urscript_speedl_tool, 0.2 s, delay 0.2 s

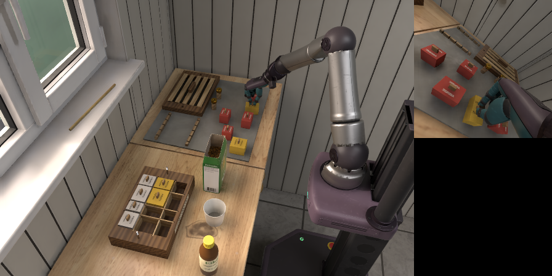R 196 983 1263, 0 100 0, -96 0 29, 0, tips 14 35 125, 17 51 125, 6 44 69, -9 40 62, -20 39 56. Base. Camera 1052, 0 69 72, 100 1 0

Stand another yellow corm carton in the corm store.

speedl(in_tool([0.002, 0.002, -0.125, 0.00, 0.00, 0.00]), a=5)
rq_move(254)
set_thumb([0.000, 0.000, 0.000])
set_index([0.000, 0.000, 0.000])
set_middle([0.000, 0.000, -0.012])
set_ring([0.000, 0.000, -0.006])
set_little([-0.002, 0.005, -0.006])
set_base([0.000, 0.000, 0.00])
